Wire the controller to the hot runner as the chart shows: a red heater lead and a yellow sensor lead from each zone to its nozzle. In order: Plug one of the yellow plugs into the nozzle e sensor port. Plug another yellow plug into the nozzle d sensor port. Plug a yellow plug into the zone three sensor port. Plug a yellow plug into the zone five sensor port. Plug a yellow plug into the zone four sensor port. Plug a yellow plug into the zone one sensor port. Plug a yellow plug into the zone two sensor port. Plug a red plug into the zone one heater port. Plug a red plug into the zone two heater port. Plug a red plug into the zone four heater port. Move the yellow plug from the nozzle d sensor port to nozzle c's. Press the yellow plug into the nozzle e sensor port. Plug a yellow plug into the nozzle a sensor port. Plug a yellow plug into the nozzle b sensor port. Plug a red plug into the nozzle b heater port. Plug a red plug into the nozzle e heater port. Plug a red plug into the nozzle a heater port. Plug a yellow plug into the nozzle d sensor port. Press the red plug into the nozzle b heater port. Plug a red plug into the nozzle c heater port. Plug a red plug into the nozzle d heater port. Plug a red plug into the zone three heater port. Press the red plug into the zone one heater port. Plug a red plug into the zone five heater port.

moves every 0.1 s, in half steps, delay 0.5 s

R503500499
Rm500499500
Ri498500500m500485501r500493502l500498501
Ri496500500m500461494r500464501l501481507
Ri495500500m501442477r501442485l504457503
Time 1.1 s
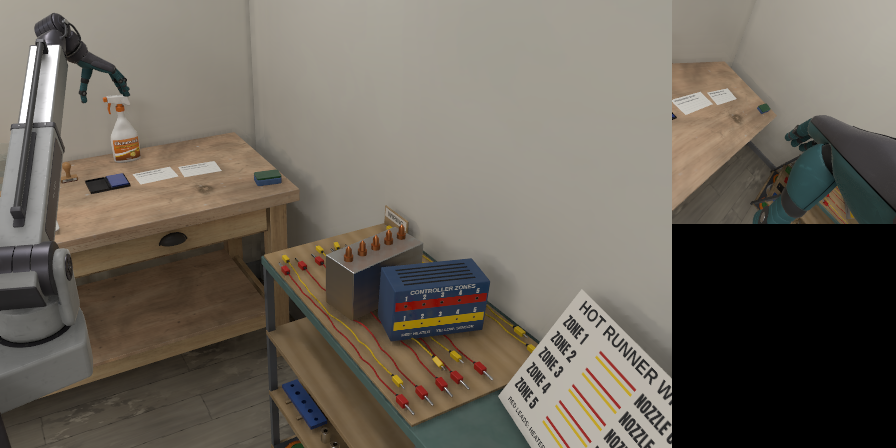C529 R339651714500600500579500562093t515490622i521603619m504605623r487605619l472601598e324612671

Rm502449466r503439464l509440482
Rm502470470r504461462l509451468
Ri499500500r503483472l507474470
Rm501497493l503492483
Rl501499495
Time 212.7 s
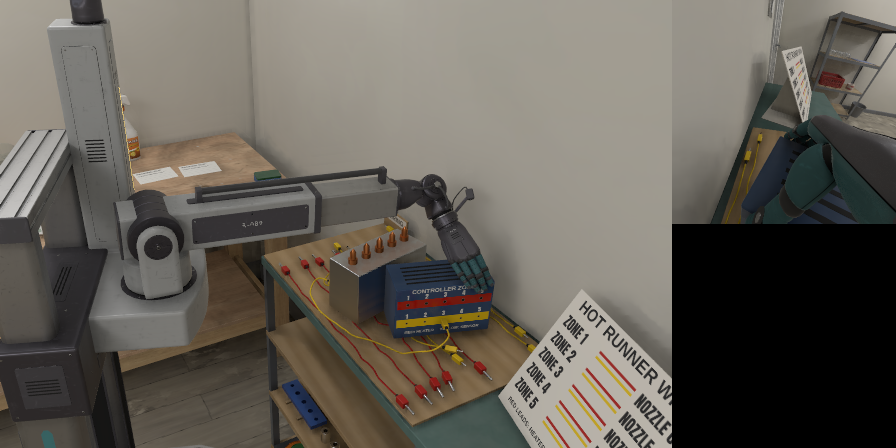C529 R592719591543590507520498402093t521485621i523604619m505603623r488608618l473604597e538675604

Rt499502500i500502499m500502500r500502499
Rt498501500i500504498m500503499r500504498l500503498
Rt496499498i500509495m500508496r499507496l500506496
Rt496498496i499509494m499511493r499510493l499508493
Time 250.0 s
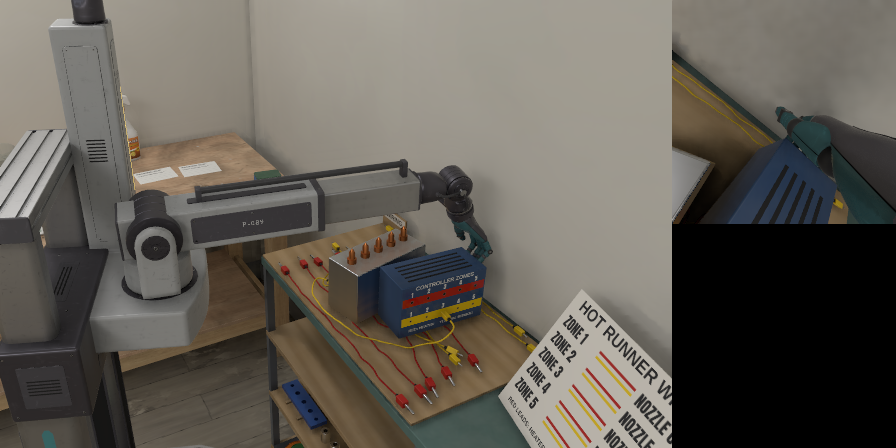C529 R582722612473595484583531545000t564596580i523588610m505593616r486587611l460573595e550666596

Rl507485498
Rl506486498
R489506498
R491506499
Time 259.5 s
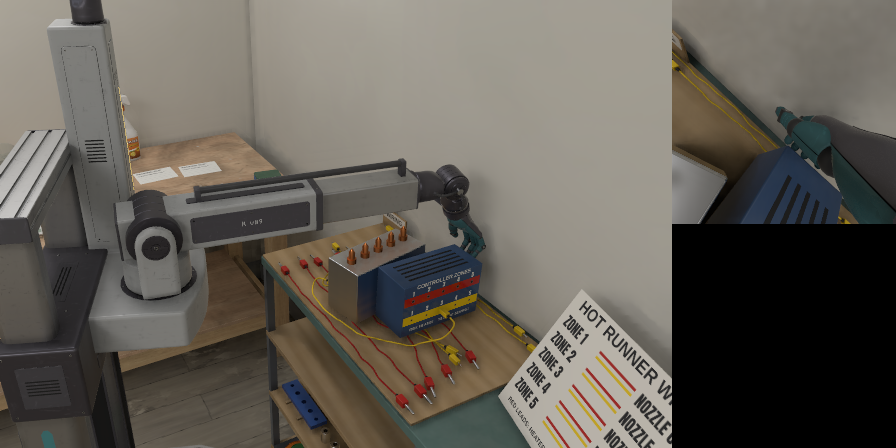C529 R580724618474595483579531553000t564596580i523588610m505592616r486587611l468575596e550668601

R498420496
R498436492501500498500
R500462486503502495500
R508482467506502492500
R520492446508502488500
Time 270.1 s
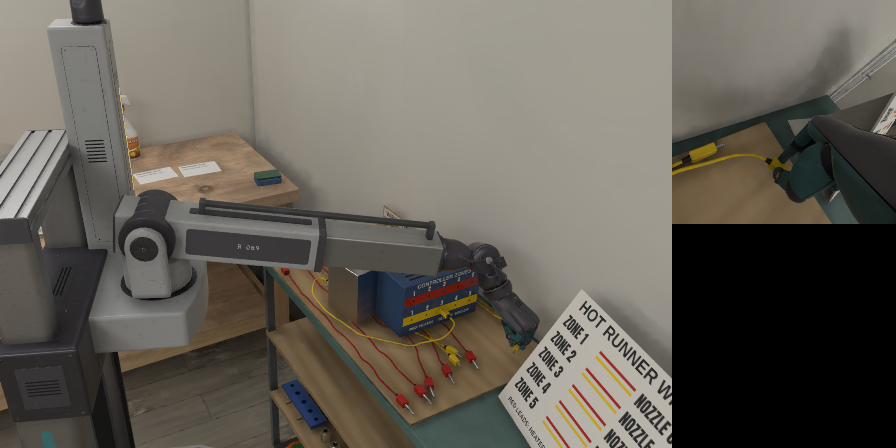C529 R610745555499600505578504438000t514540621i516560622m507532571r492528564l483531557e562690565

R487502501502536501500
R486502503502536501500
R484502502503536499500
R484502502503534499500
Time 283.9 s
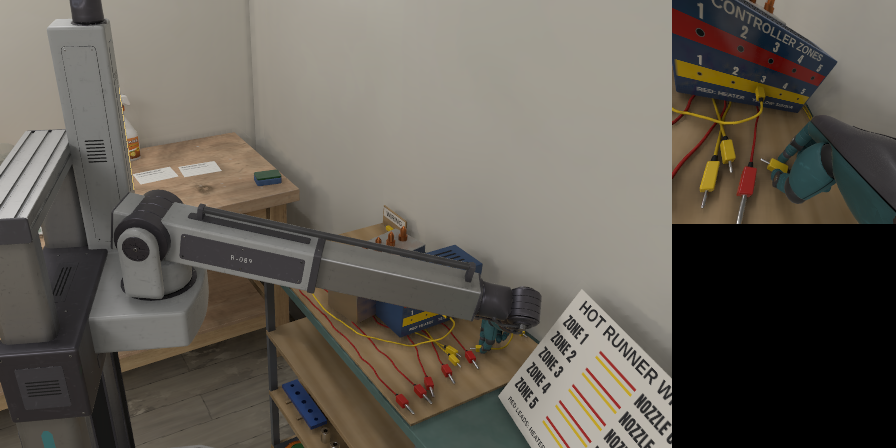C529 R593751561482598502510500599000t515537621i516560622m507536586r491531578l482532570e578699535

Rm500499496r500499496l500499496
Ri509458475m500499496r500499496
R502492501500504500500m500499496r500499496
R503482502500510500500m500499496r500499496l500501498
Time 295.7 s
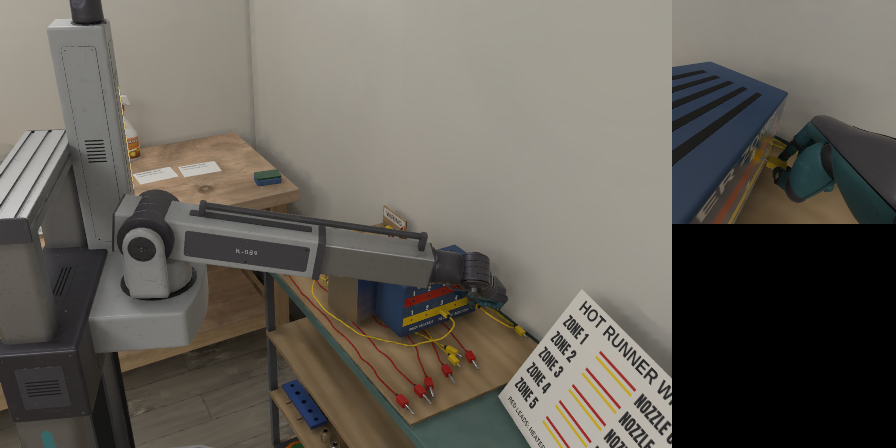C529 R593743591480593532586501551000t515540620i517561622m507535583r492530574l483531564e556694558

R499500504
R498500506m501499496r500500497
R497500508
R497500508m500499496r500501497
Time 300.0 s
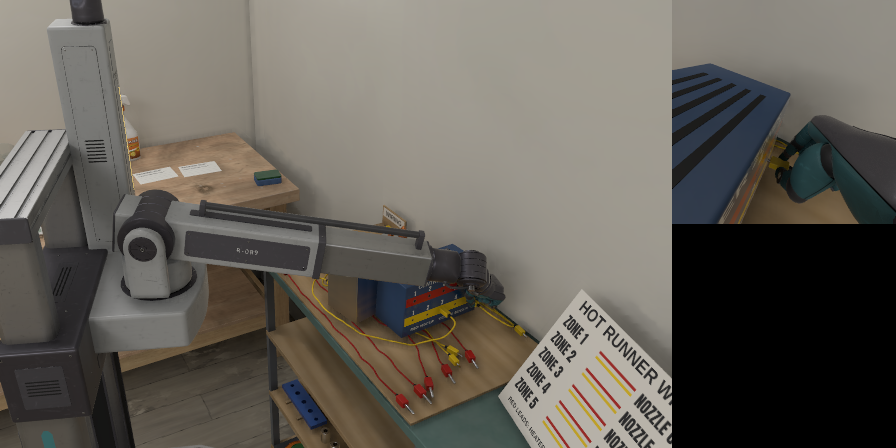C529 R592743593481593532586500551000t512541620i516562622m507532570r492529564l483531557e555694559

Rt508533478i508460479
hold
hold
hold
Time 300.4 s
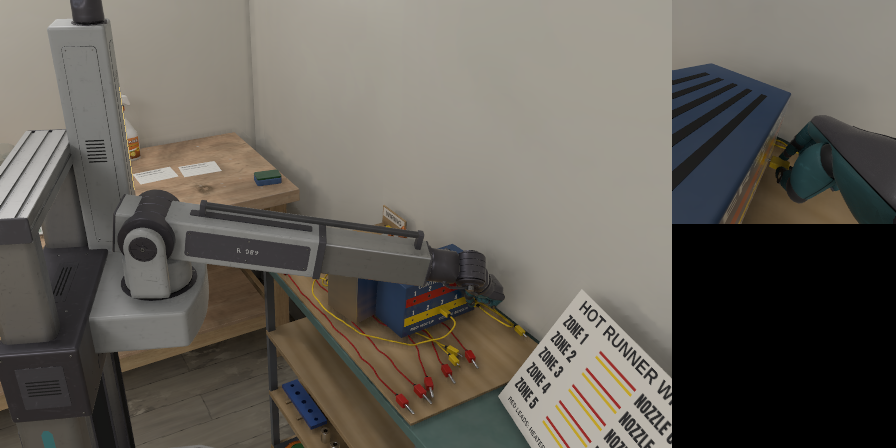C529 R592743593481593532586500551000t512542619i516563622m507532570r492529564l483531557e554693559

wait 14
R492500504
R489500505
Rt507533479
hold
hold
R490502508
R487502508t507531480i508458478
hold
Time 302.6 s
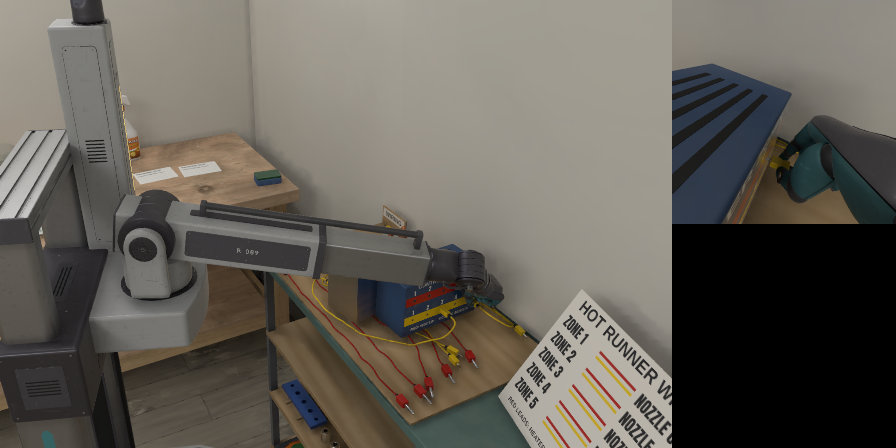C529 R591743593481593532586500550000t512542619i516563622m507532570r492529564l483531557e554693559

hold
hold
R497500501
R503500499
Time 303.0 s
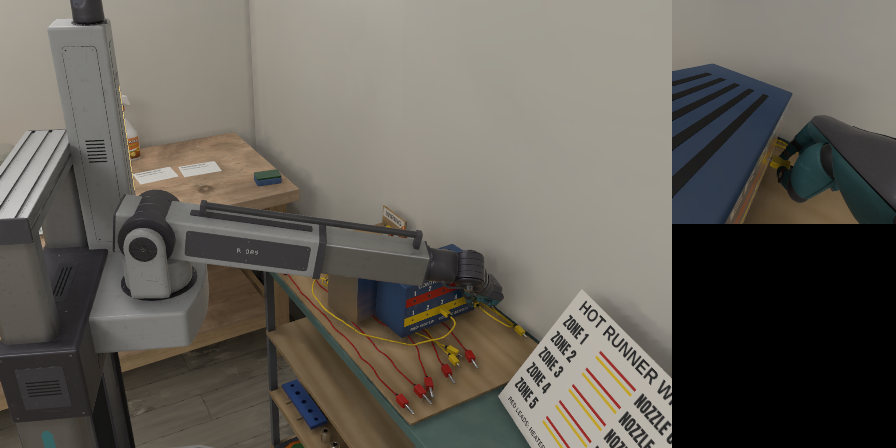C529 R591743594481593532586500550000t511543619i515564622m507532570r492529564l483531557e554693560

R505500496
R506500494
R506500494
hold
hold
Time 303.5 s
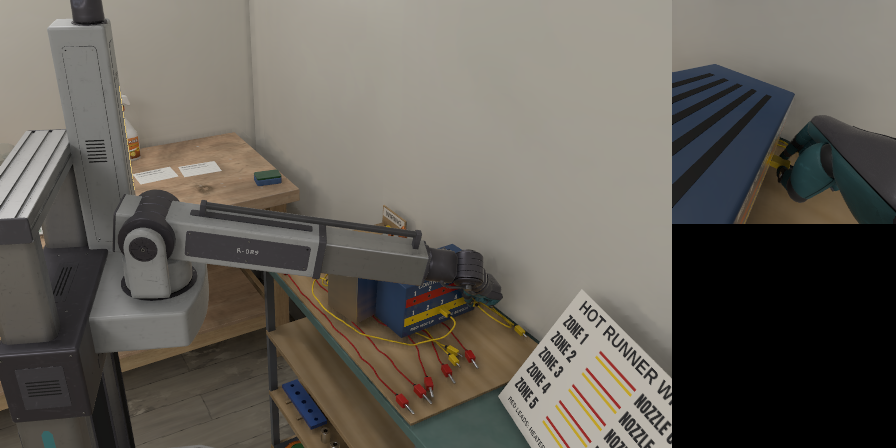C529 R591743594481593532586500551000t511543619i516564622m507532570r492529564l483531557e553693560

hold
hold
hold
R502500497t502517492i503477492r500500499
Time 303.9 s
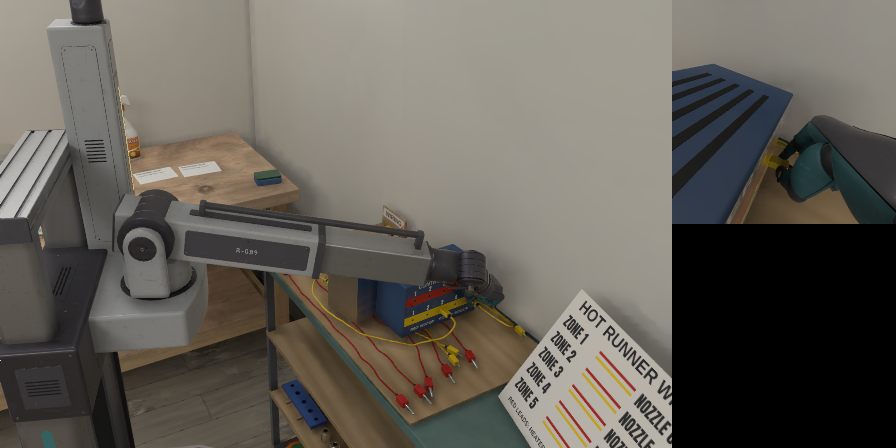C529 R592743594480593532586500551000t512543619i517563622m507532570r492529564l483531557e555694559

R501500498t499500500i499500500r500500499
Rt500499500i500501500r499500500
Rr499500500
R501500498t500500499i500501500r500500499
Rt500500499r500500499
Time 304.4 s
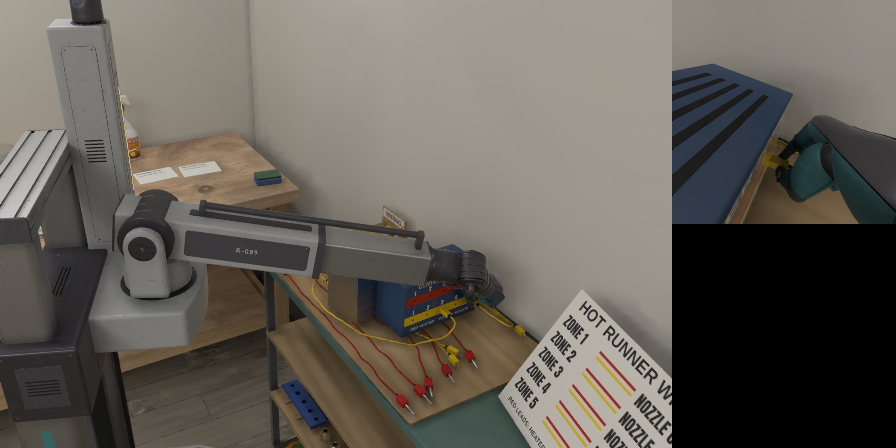C529 R592743594480593532586500551000t513543619i517563622m507532570r492529564l483531557e555694559

Rt500499499i500502500
Rt500499499i500502500
R501498498
R502488497i500499500
R504480493t500499501m500500501r500500501l500500501
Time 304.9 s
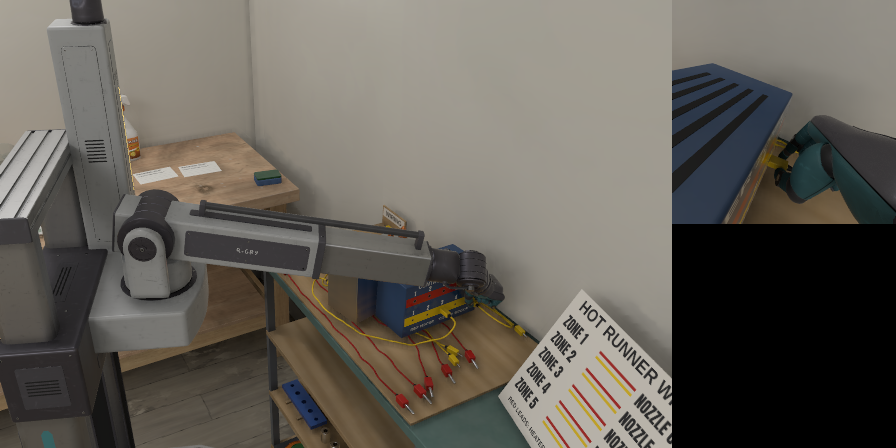C529 R592743593481593532586500551000t513540620i517566623m507532570r492529565l483531557e555694559

R508476488t501494502i499500500m500500503r500500503l500500502
R511476483499500497500t502491502i499502500m500502511r500502509l500500509
R516480480496502492500t502492502m500502508l500499508
R522486479492502487500i499500500r499501506l500501508
R528492480491502484500m500501506r499500504
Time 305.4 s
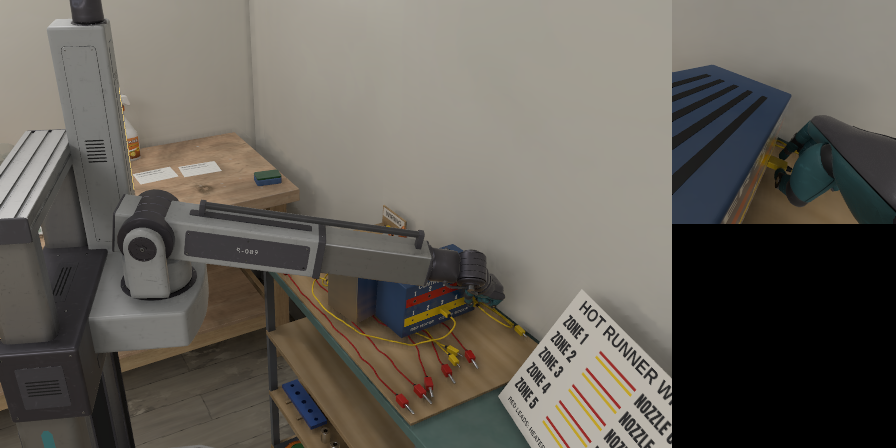C529 R592742593481593532586500551000t513538619i517568623m507532570r492529565l483531557e555693559

R533496479491504484500t500498500i499498500r499501503l500502504
R535496478490504483500i500499500m499501505r500501503
R535498478490502483500m499501503
R533498479491502484500m500501502l500500502
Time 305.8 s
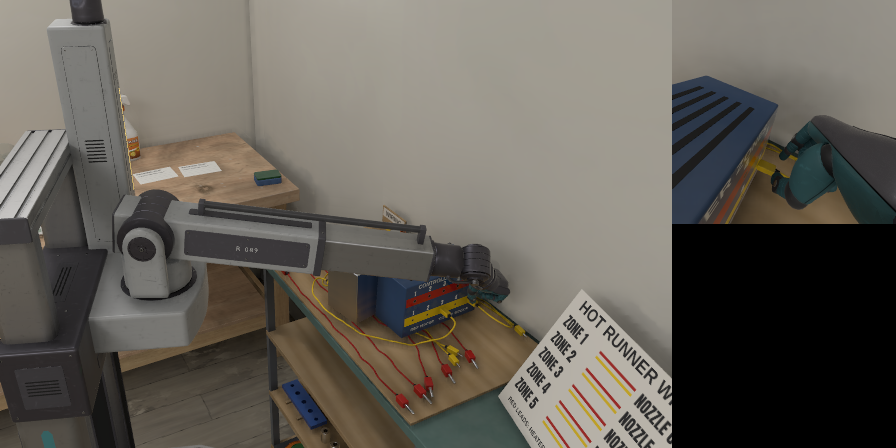C529 R594737590483594531586499551005t514531621i516568623m507533578r492530572l483531564e556688557

R533498479491504484500m500501502l500500502
R531504482491504484500m500501501
R528512483490504486500m500501501
R528518483490504486500
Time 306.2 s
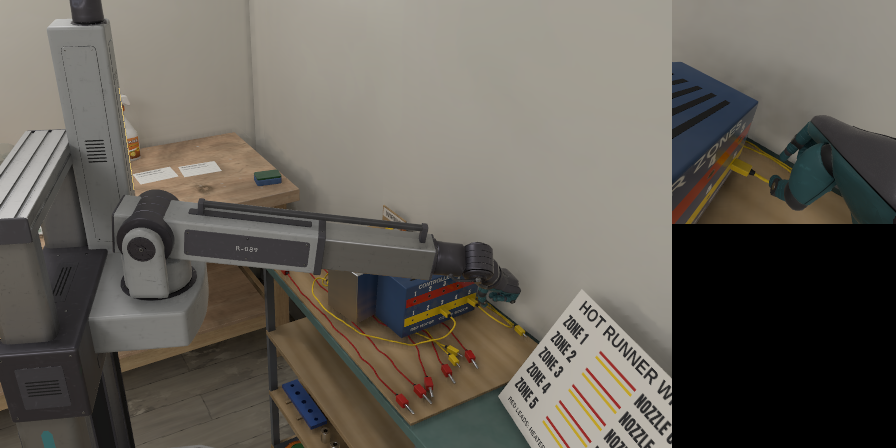C529 R601736585495597524587492549008t514528621i515567623m507534584r491531577l482532568e557687556

R527522485492504487500
R519520489494504491500
R513514492496504492500
R508508496
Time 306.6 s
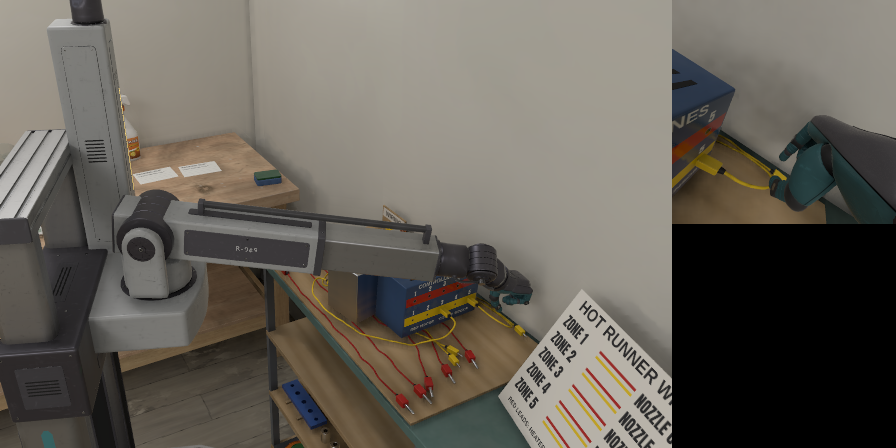C529 R609736581507598517586485548009t514528621i515567623m506536586r491531578l482532570e559688555

hold
hold
hold
R500502500
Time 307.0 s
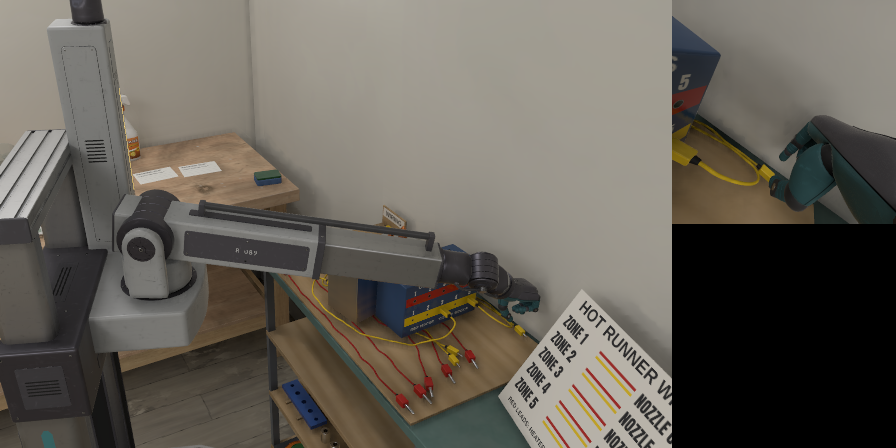C529 R615740577516598511586481547009t514528621i515567623m506536587r491531579l482532570e560692555

R503506502
R506510502
R506512502
R504510501500502500500
R504510501
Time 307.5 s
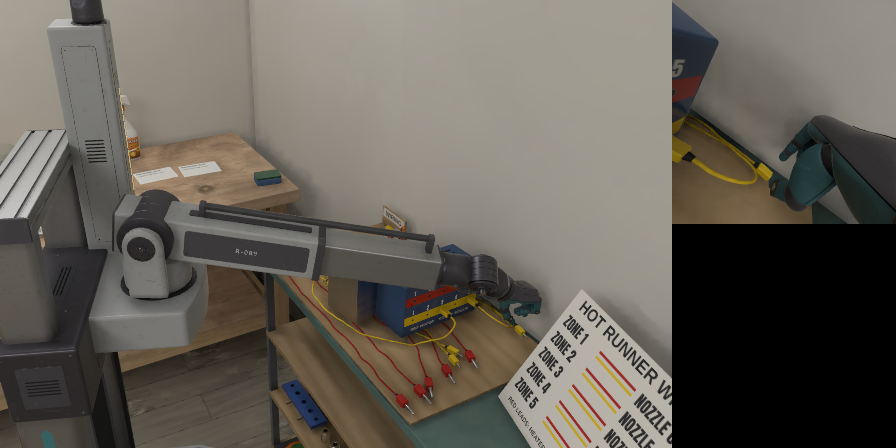C529 R616741577518598510586480546009t514528621i515567623m506536587r491531579l482532570e560694555

R504510501
R503510502
R503510502
R502510501500502500500
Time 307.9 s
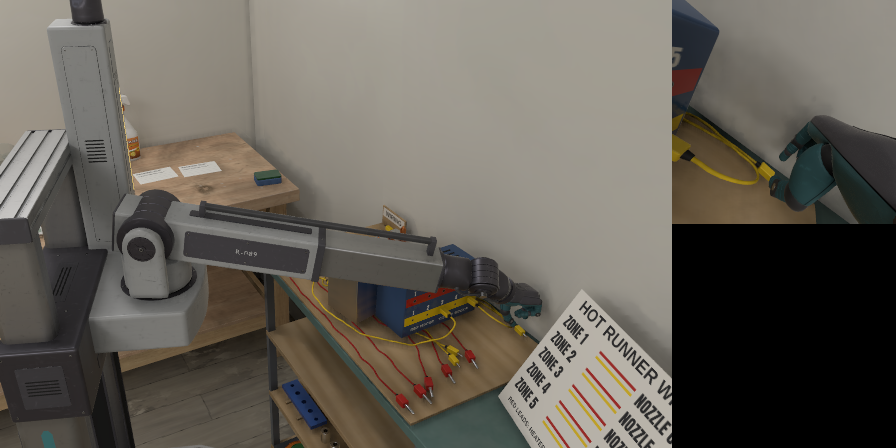C529 R617743577518598510586480546009t514528621i515567623m506536587r491531579l482532570e561695556

R503512499
R501512498
R501512498
R500510500
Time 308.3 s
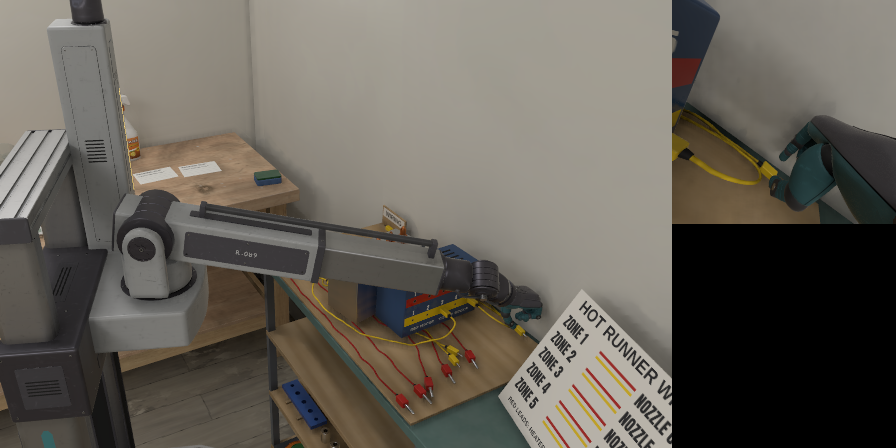C529 R617745578518598510587480545009t514528621i515567623m506536587r491531579l482532570e561697556

R502510501
R503510499
R501510498
R500508500
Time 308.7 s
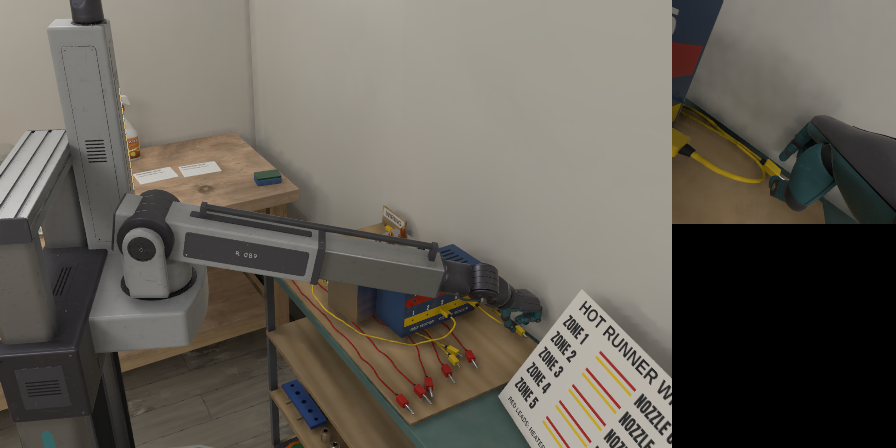C529 R618748578518598510587480545009t514528621i515567623m506536587r491531579l482532570e562699557

R500504500
hold
Rt501500501
hold
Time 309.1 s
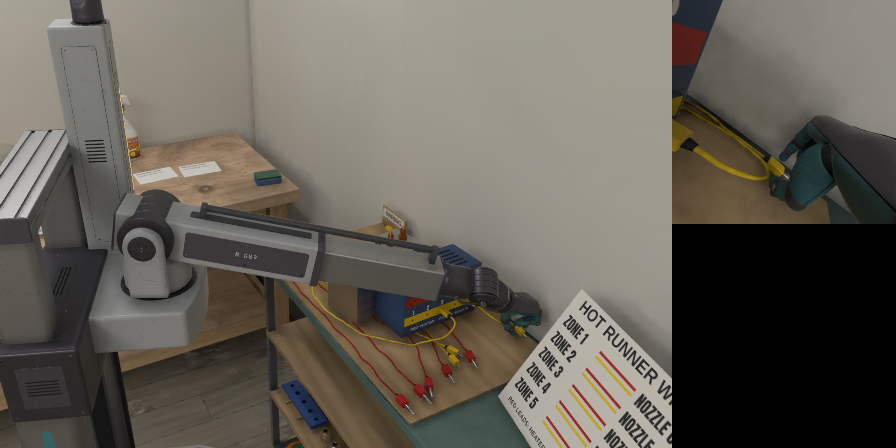C529 R618750578518598510587480545009t514528621i515567623m506536587r491531579l482532570e562702557

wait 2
Rt501503500
Rt500505500i500498500
hold
Rt500505500i500497500
Rt500504500i500502500
Rt500504500
Rt500504500
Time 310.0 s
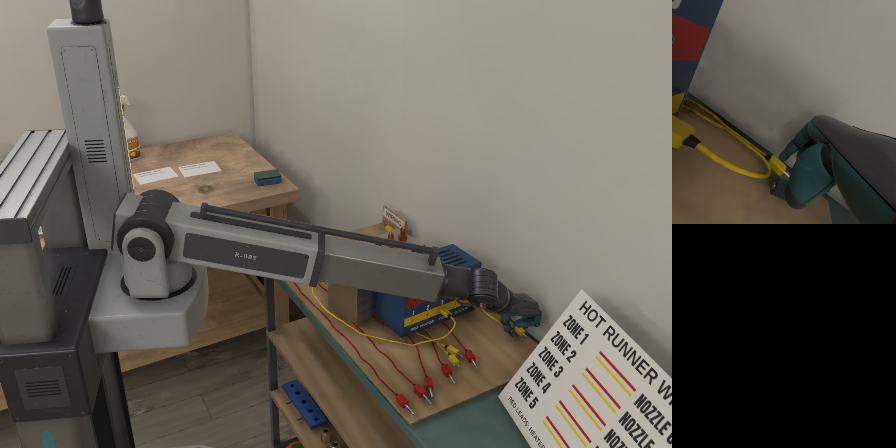C529 R618751578518598509587480545007t515529622i515567623m506536587r491531579l482532570e562702557

Rt500504500
Rt500504500
Rt500504500
Rt500504500
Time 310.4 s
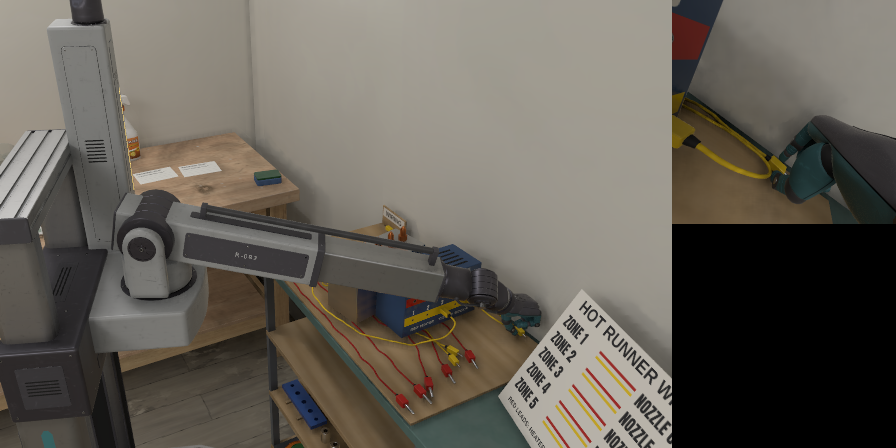C529 R618751578518598510587480545001t515535622i515566623m506536587r491531579l482532570e562702557

Rt500505500
Rt501509496i501488498m500499498r500500498l500500499
Rt500502499i500498500m500499499r500500499l500500501
Rt500504498i500497500
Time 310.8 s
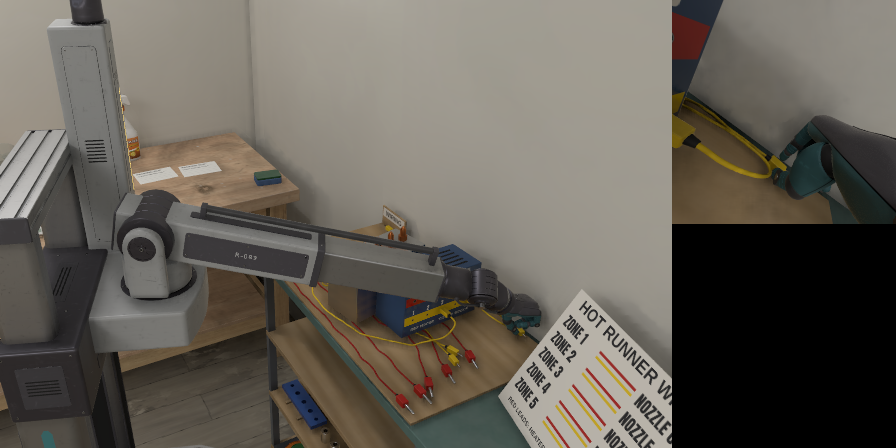C529 R618751578518598510587480545000t515539622i515568623m506536587r491531579l482532570e562702557

Rt502522490i503481495m500498497r500499497l501500499
Rt505536478i507464486m500498496r500499496l501499496
Rt507542471i509457479m500498496l502499496
Rt506539473i508459480m500498496r500499496l502499496
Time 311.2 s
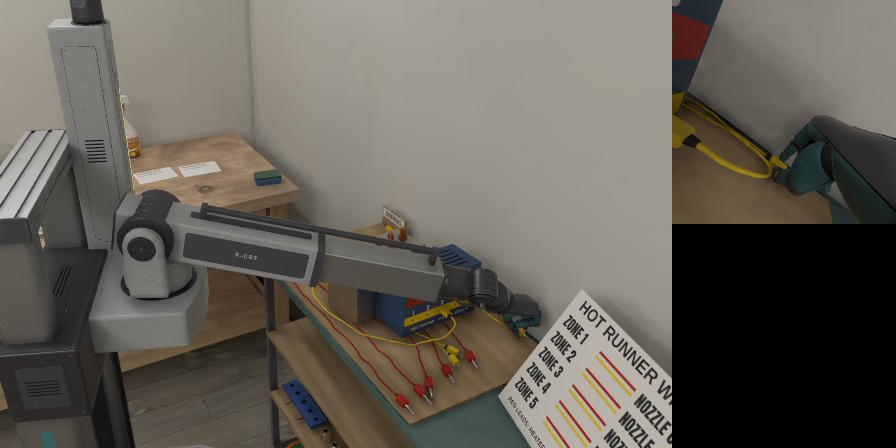C529 R618751578518598510587480545000t516540623i515566623m506537587r491531578l482532570e562702557

Rt504533479i506469484m500498496r500499496l502500496
Rt502528484i505474488m501498496r500499496l501499496
Rt498494502i500502500m500499502r500501505l499502506
Ri500498500
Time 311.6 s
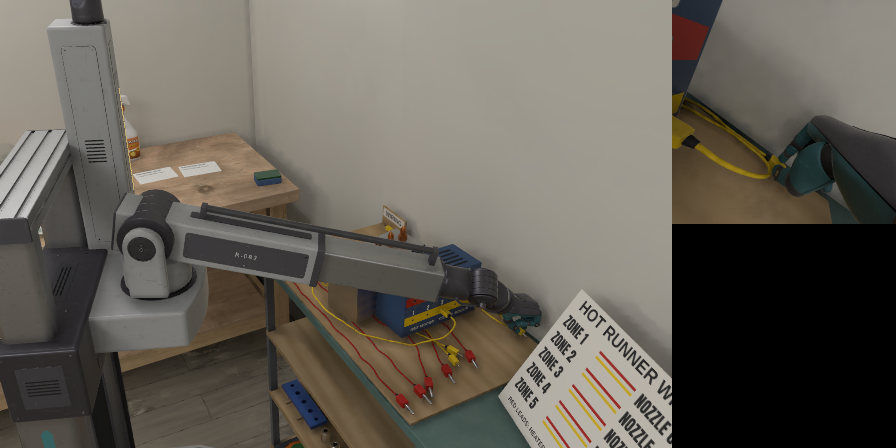C529 R618750578518598510587479544000t517546620i516558621m506537586r492531575l482531567e562702557

Ri500499500l499502507
Rt498497501i499506501
Ri499504501
Ri500501500
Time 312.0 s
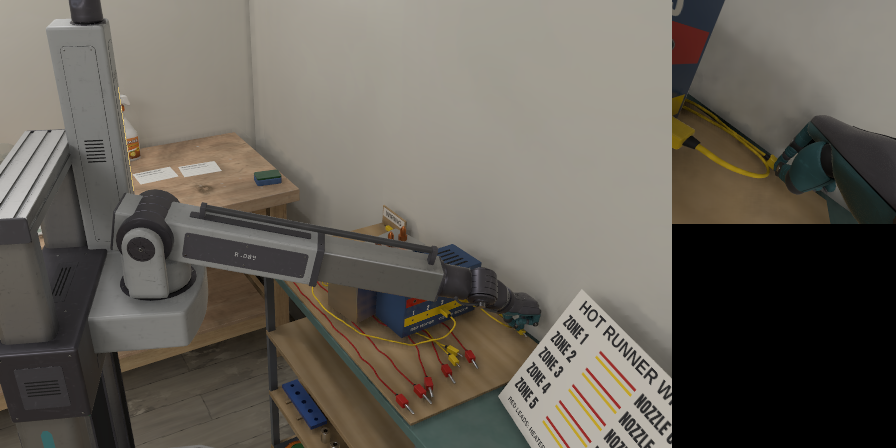C529 R618750578518598510587479545000t517548620i517557621m506537584r492530572l484530563e562702557

Ri500496499
R503502499500500500500i500497499
Ri500499500
Ri500498500
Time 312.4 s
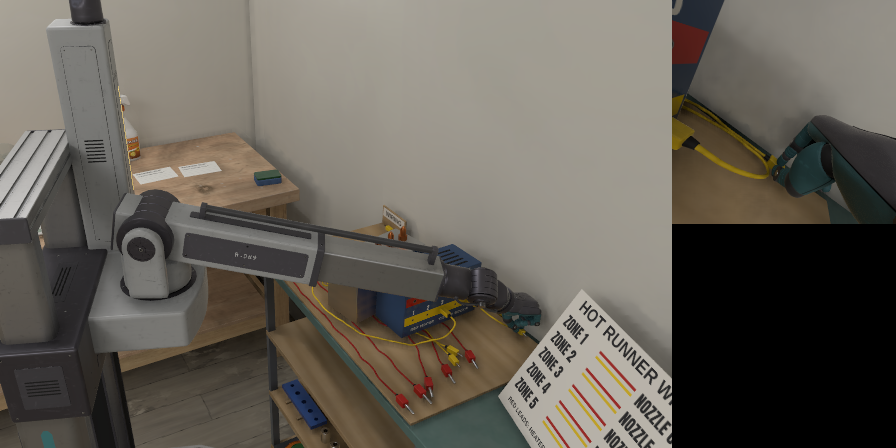C529 R618750578518598510587479545000t517541622i516557621m506536586r492531578l482532570e562702557

R500502500i500499500
Ri500497499
Rt500514494i502487496m501500499r500500498l500500499
R502498501t500511495i502490497
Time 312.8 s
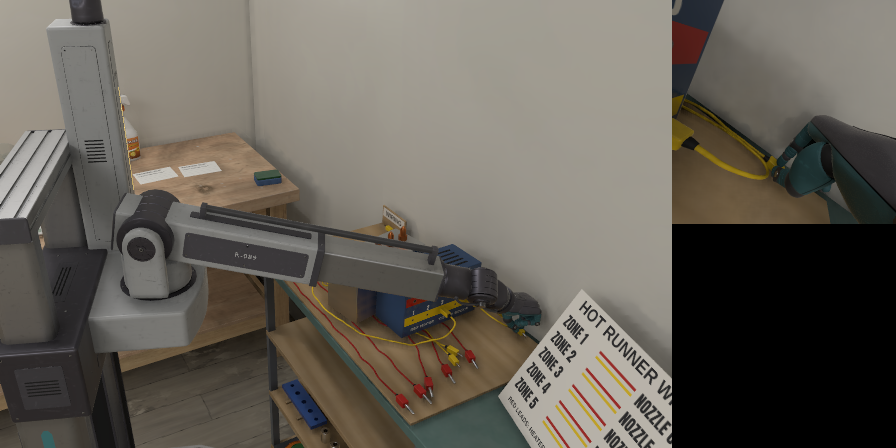C529 R618750578519598510587479544000t517541622i517556621m506536586r492531579l482532570e562702557

R501494503t499501498i500501500m501500500r500500499l501500500
R501494503t498490500i498511502m500500501l500500501
R502496501t498488501i497514503r500500501l500500502
Ri498511502
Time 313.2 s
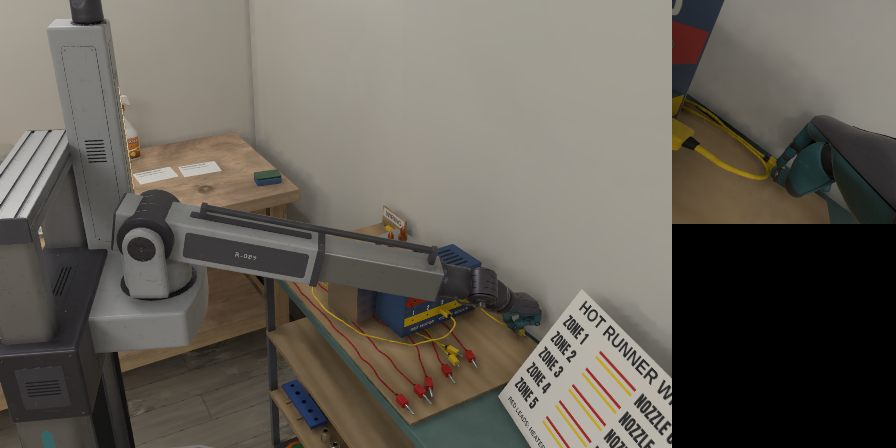C529 R618750578519598510587479544000t517540622i517555621m506536586r492531579l482532570e562702557

hold
Rt500498500
hold
hold
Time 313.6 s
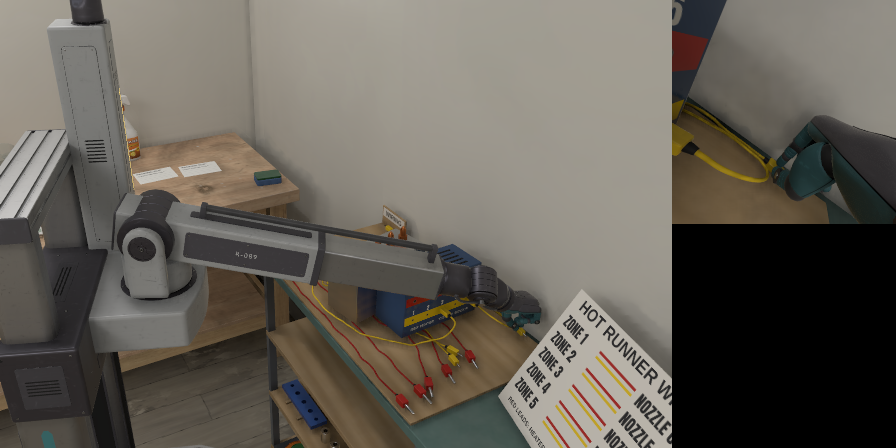C529 R618749578518598510587479545000t516537621i516558621m507536586r492531578l482532570e562701557

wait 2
R501504498
R501508498
R501510498
R501510498
hold
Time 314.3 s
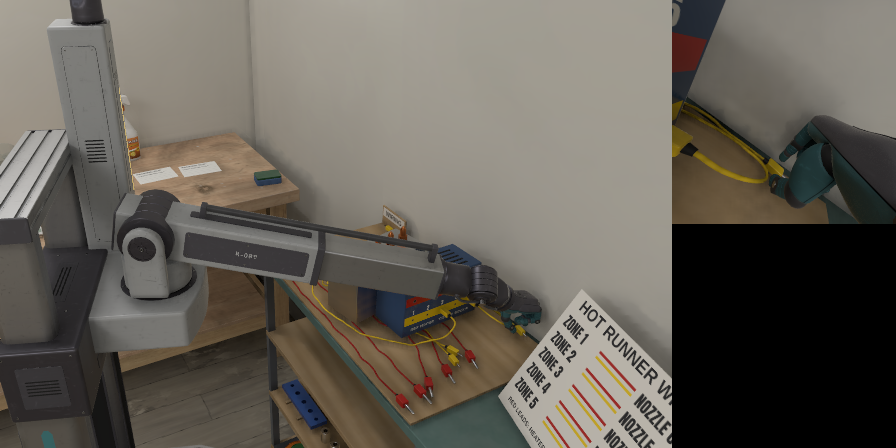C529 R618749578518598510587479545007t515530622i515566623m506536586r492531579l482532571e562701557

R501500498
R500500500t500499500
hold
hold
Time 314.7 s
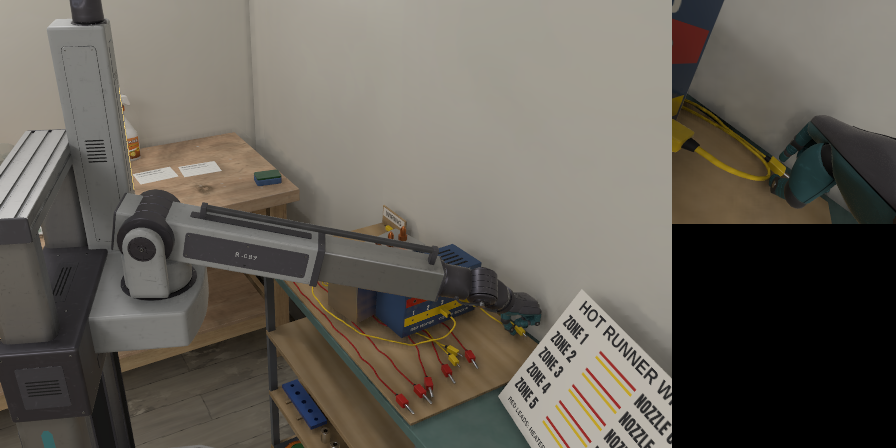C529 R618751578518598510587479545007t515530622i515566623m506536586r492531579l482532571e562702557

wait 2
R501500498499500502500
R498500499498502503500
R497500498496504507500
R495500497496504509500
R495500497497504508500
R495500497496504507500i500499500
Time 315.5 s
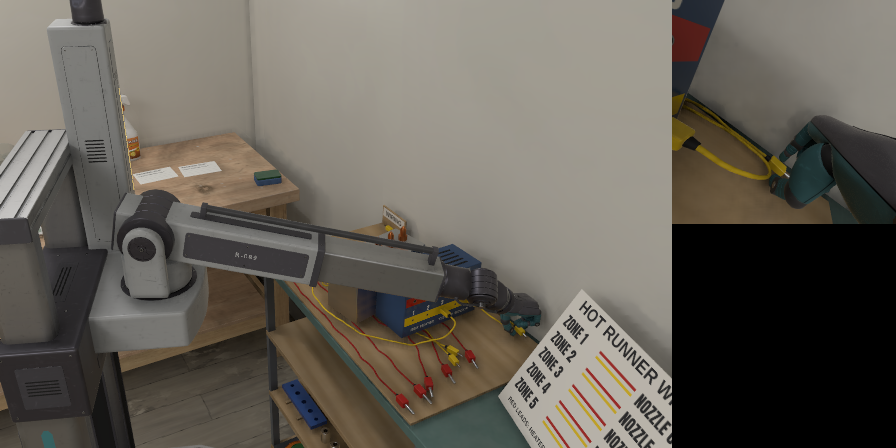C529 R618751578518598510587479545007t515529622i515566623m506536586r492531579l482532571e562702557

R494500498494504508500
R495502497496504509500
R495502497496504509500i500499500
R495502497496504509500
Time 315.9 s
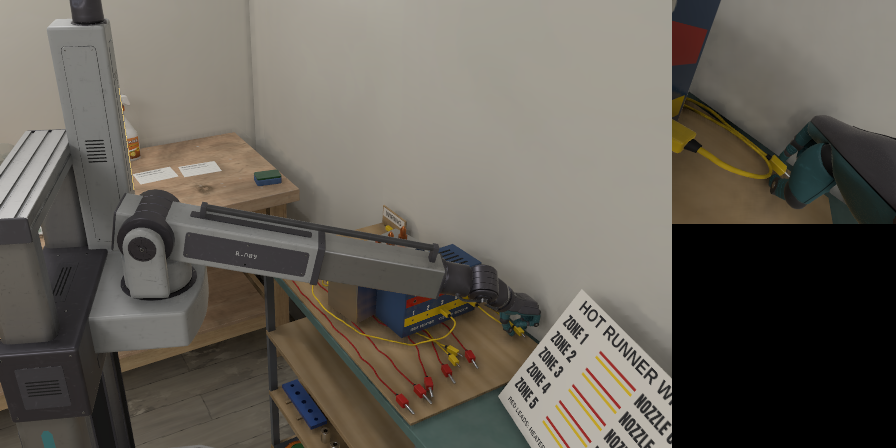C529 R617751578514599507589484543007t515529622i515567623m506536586r492531579l482532571e562701558

R497500498497502508500
R498500499497502505500
hold
hold
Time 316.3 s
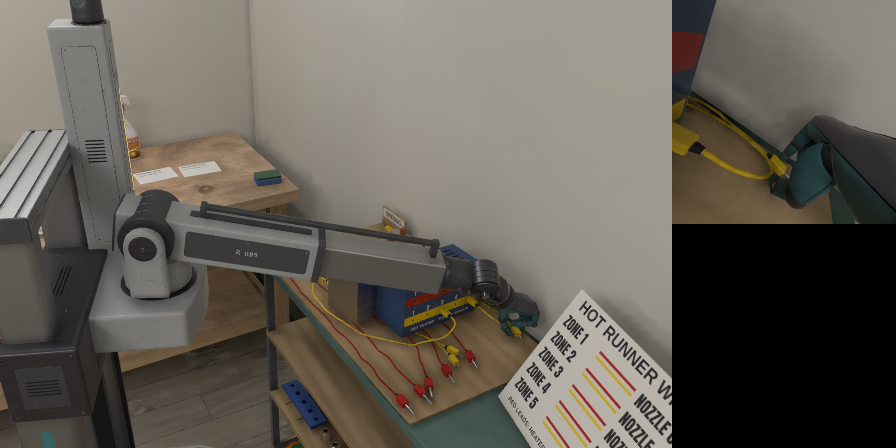C529 R615751577508600504591491540007t515529622i515566623m506536586r492531579l482532571e563699560

hold
R501500496501512503500
R503500492498522506500
R502500494499518504500
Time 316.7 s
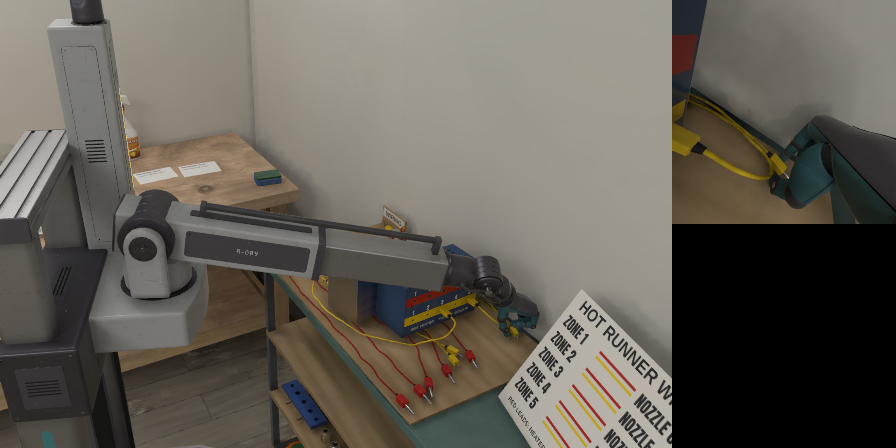C529 R614751577503600501592497539007t515529622i515566623m506536586r492531579l482532571e564698561

hold
R501500498
hold
Rt500502500i500498500
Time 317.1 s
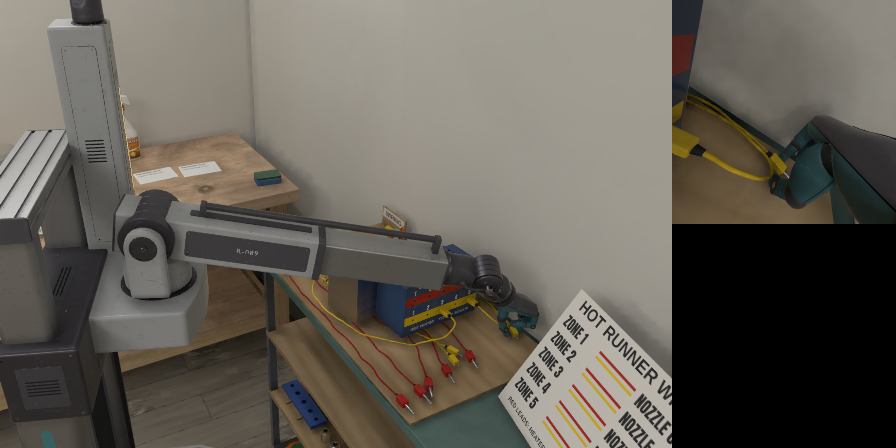C529 R614751576502600501594498535007t515529622i515566623m506536586r492531579l482532571e564697562

Rt500505500i501495499
Rt500505500
Rt500505500
Rt500504500i500502501
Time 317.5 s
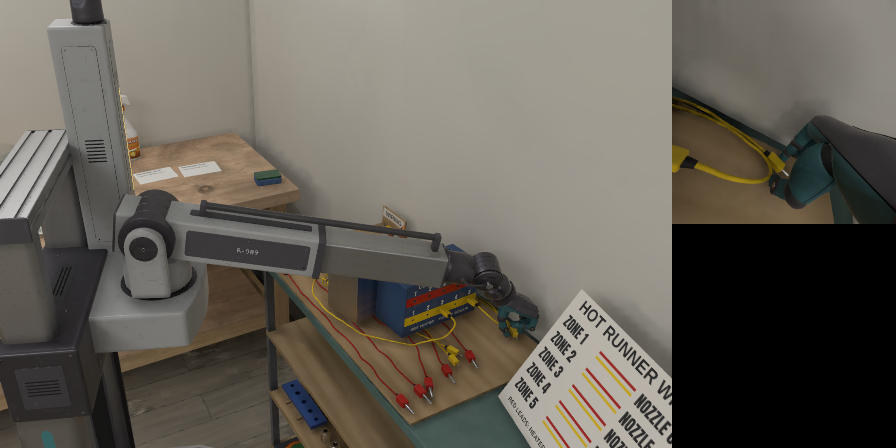C529 R614751576500600500596500527007t515529622i515566623m506536586r492531579l482532571e564697563

Rt500504500i499508501
Rt501508497i500498500r500500499l500500499
Rt503525488i504476492m500499496r500499496l501500497
Rt506537477i508459482m500498496l502499496
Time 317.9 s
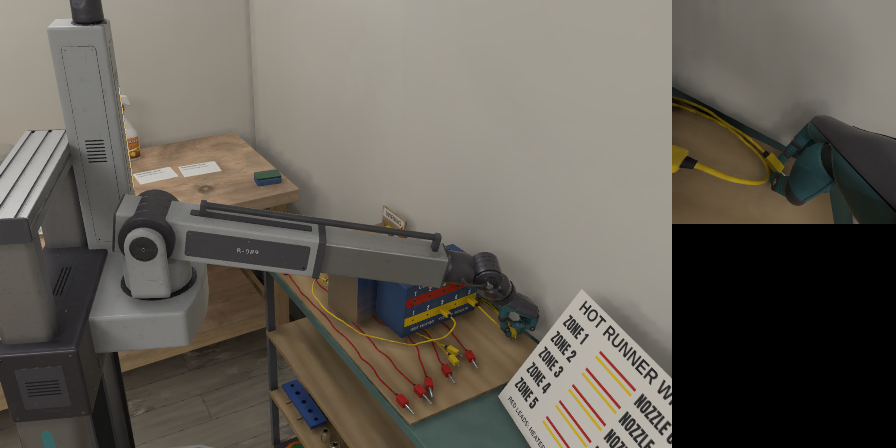C529 R615751576500600500596500527000t515533622i516561622m506536586r492531579l482532571e564697563

Rt506538475i508458478m500498496r500499496l502499496
Ri507459479m500498496r500499496l502499496
Rt507537475i508460479m500498496r500499496l501499496
Rm500498496r500499496l501499496
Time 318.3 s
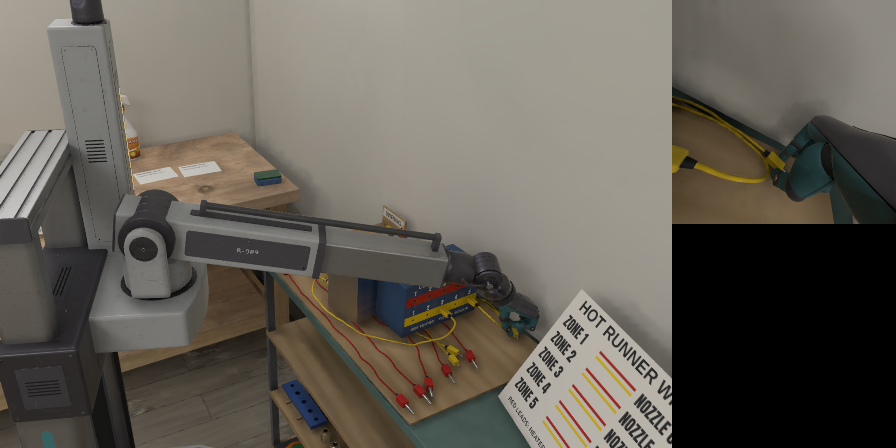C529 R615751576500600500596500527000t516539621i516565623m506536586r492531578l482532570e564697563

Rm501498496r500499496l501499496
Rm501499496r500499496l501500497
Rm501499496r500499496
R503496492500502500500m500499496r500499496l500501498
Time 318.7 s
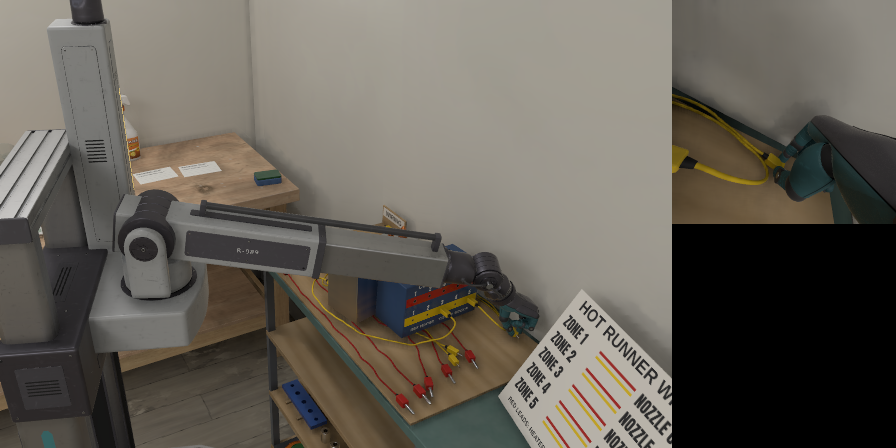C529 R615751576500600500596500527000t515541620i516562622m506535583r492530574l483531565e564697563

R505490486499506502500
R505486482499508502500t508536475m500499496r500500496l500501499
R506486477500512500500
R505488472500520500500m500499496l500501499
R502490468500530500500m500499496r500501498
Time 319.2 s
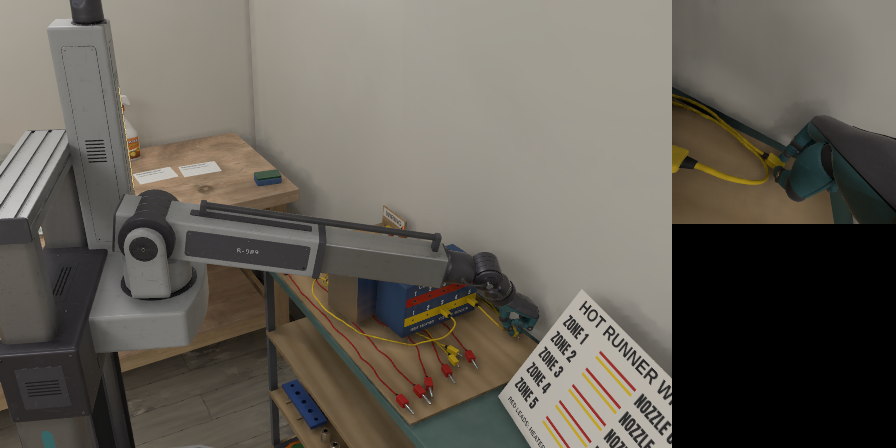C529 R615751576500600500596500527000t515541620i516562622m507535580r492528568l484530559e564697563

R500492468500536500500
R498494467500536500500m500499496r499501498
R497496469498534499500
R494496469497536501500
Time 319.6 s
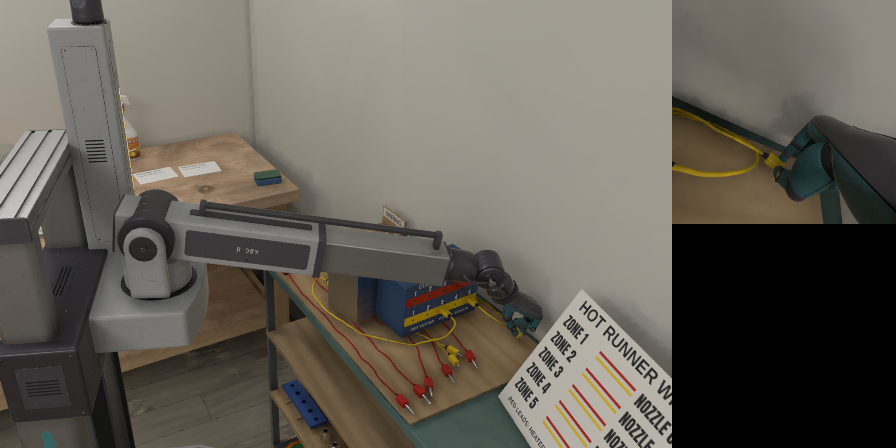C529 R616749571500600500598500519000t515542620i516562622m507534576r492528565l483531557e565695561

R491496477499536502500
R489498481500536500500
R487498487500536500500
R485496490502534501500
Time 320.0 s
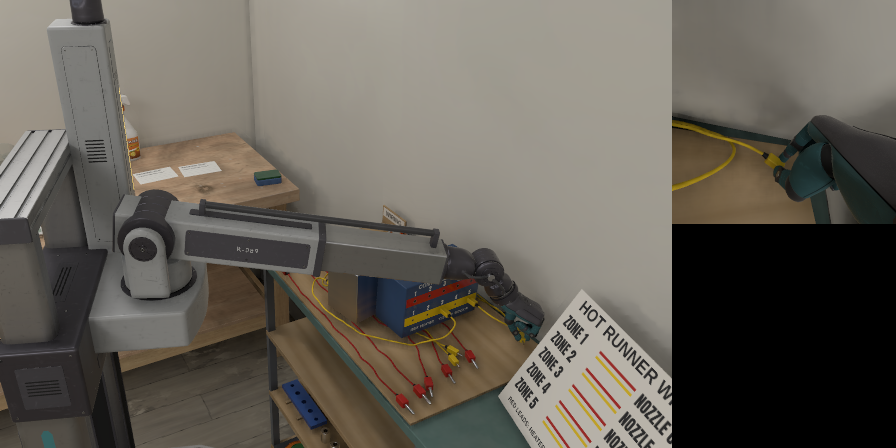C529 R615747564500600501600500493000t515542620i516562622m507533572r492529564l483531556e563693561

R484496492503534502500
R484498492503536502500
R486498493502536501500
R486498495502534501500
